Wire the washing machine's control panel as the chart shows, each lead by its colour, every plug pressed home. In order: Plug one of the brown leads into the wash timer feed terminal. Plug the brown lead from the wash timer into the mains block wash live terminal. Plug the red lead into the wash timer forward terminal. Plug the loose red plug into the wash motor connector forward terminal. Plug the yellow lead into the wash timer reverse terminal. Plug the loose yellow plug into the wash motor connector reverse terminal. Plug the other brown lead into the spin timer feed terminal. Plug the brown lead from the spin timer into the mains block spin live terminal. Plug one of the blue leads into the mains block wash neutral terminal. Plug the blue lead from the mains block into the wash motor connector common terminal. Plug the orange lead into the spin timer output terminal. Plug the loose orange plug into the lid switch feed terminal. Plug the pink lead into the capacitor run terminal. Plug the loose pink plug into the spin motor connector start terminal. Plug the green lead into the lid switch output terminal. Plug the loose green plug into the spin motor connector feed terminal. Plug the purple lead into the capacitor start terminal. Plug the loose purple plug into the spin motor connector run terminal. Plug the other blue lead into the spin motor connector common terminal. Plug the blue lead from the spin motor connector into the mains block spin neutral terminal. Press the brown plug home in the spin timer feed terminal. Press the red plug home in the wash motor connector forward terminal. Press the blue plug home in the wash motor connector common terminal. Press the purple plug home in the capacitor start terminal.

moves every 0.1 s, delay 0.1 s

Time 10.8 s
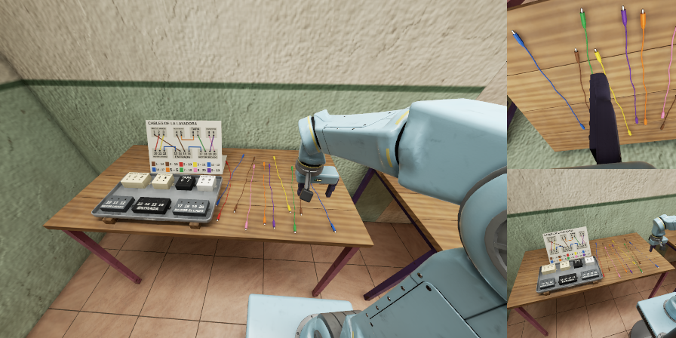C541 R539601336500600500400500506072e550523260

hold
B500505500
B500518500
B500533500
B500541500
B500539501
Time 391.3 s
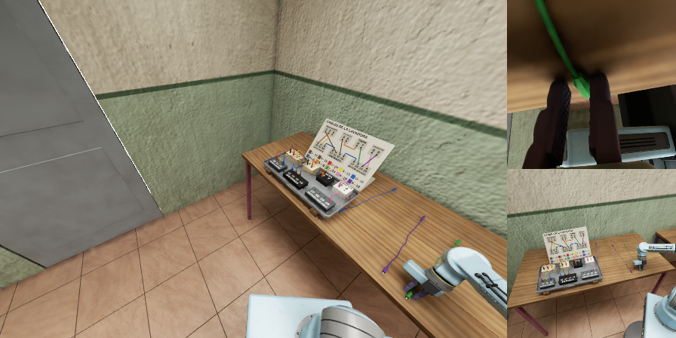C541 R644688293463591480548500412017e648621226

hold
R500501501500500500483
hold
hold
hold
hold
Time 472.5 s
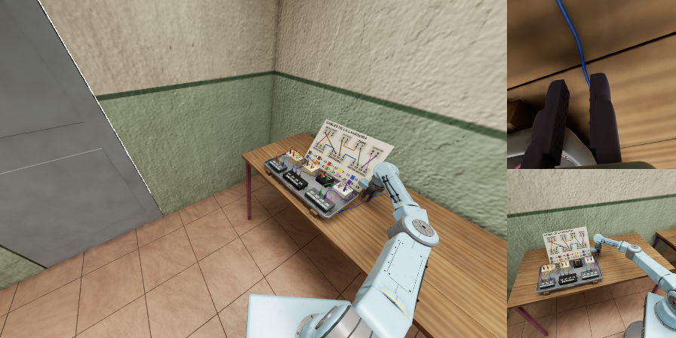C541 R656685399500600500541500409015e630633321

R499512500
R500509500
R500506500
R500504500
R500502500
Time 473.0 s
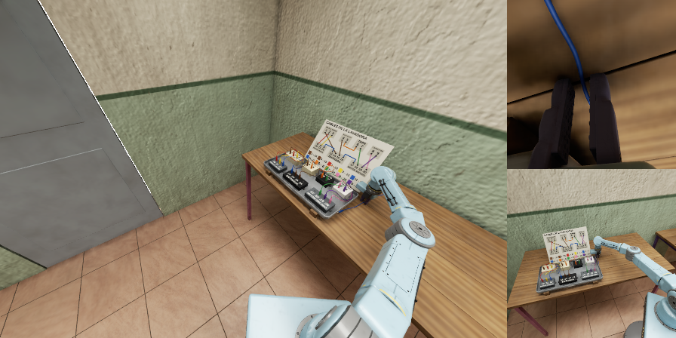C541 R655690399500600500541500409014e630636321

hold
hold
R499501501500500500486
R499502502
hold
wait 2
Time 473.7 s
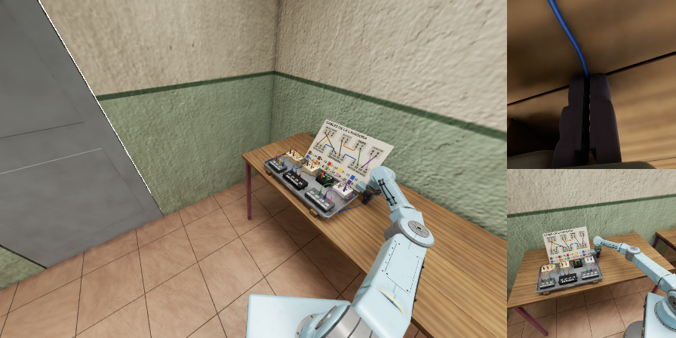C541 R655690399500600500540500409002e629636322

R500500500
R501499498
R504497492500499500500
R508496486500497500500
R510497481500496500500e514504480
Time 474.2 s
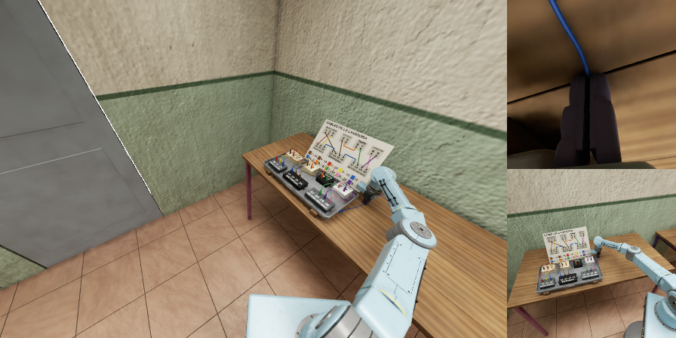C541 R656690398500600500541500409002e631636320

R510499479500495500500
R510500477500494500500
R510500477500494500500
R510501478500494501500
R510501478500494501500
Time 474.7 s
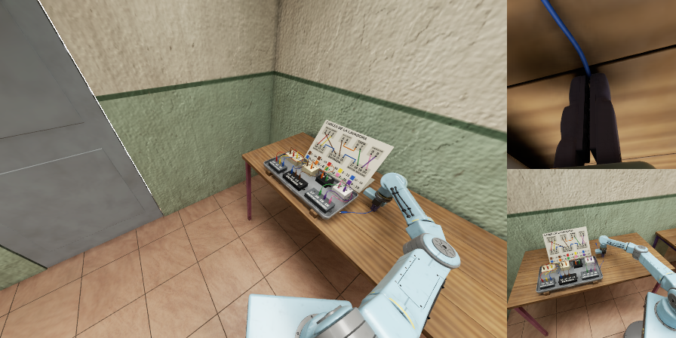C541 R661690386500600501550500413002e639638308

R510501477500494500500
R510500477500494500500e510505478
R510500478499494500500e508506479
R509501478499494500500e508504480
R508500482500495500500e506502483
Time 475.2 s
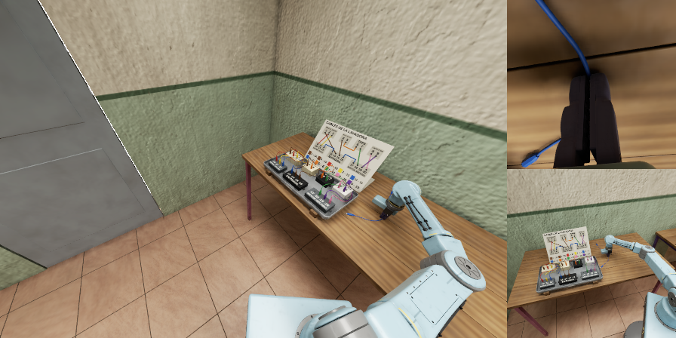C541 R667689374500600500560500420002e645639295

R506499487500497500500e504501488
hold
R501500498
hold
hold
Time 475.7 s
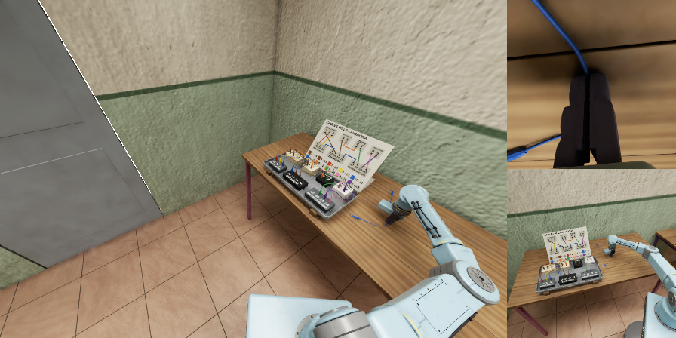C541 R669689368500600500564500423002e647640290

hold
R499501500500499500514
R499502500500499500518
R500501500
R501498499500501500500
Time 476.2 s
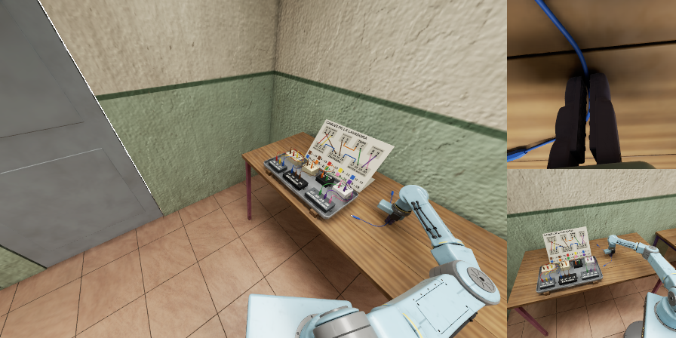C541 R669689368500600500564500423009e647640290

R500492499500503500500
R498487499500504500500
R495481499500507501500
R493478499500510501500e503483497
R489482500500513502500e502486498
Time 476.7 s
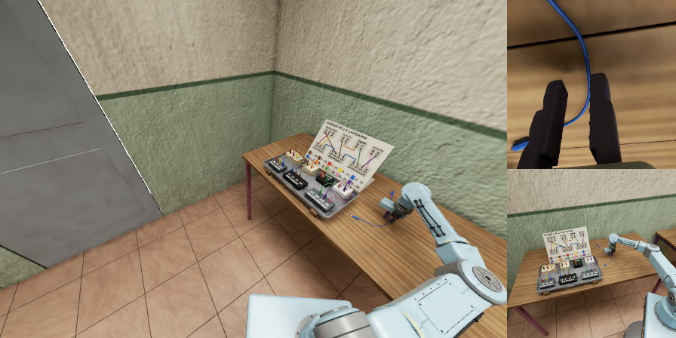C541 R668684368499600500559500419020e648635289

R485491500499515504500e501490499
R484496500499516506500e501492500
R484497500499517506500e501493499
R484496500499517506500e501493498
R485497500499516505500
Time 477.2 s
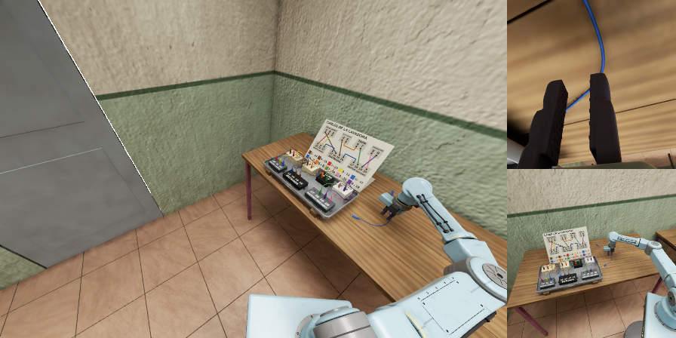C541 R661678368492600500534503406020e648629288

R485497500500516505500
R485496499500516506500
R485496500499516506500e501496495
R484497501499516506500e501497496
R484497500499516505500e502496494
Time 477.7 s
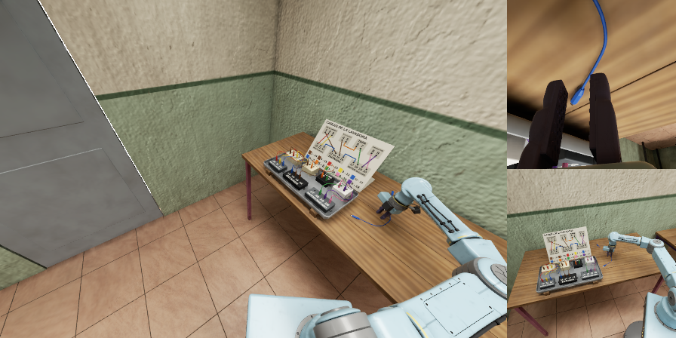C541 R653676367482598503503503400020e649626286

R484496499499517505500
R485497500499516505500
R486498502500516506500
R486505503501515506500e502507493
R487512503502514505500
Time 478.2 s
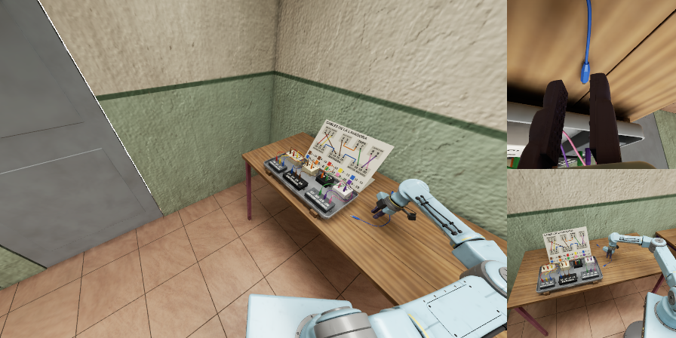C541 R644675368474596508472501404020e650623282

R489513503502512505500
R493509502501509503500
R496505501
R499502500500501501500
R500500500
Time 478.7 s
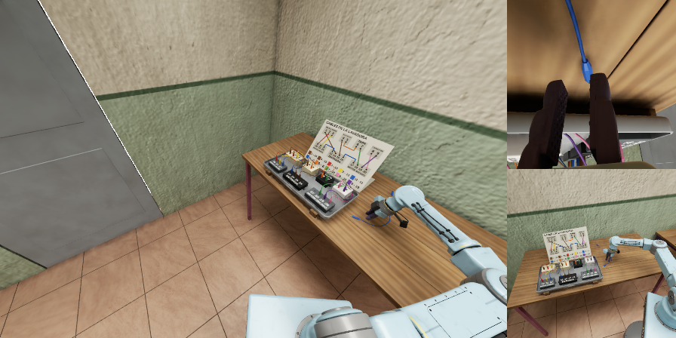C541 R639680369470594515455500411020e651628280

hold
R499500501500500500497
R496502503500501500500
R491505506500503499500
R485509508500505499500e498507504
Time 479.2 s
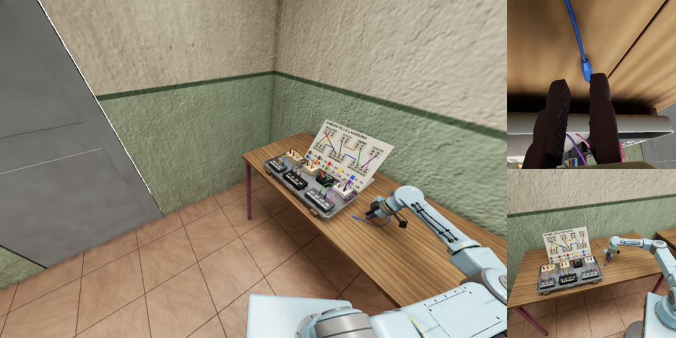C541 R639681369469594516454500411017e650628280

R482512509500506500500
R486513507500505500500
R490512504500503500500
R496509502501502500500
R499508501
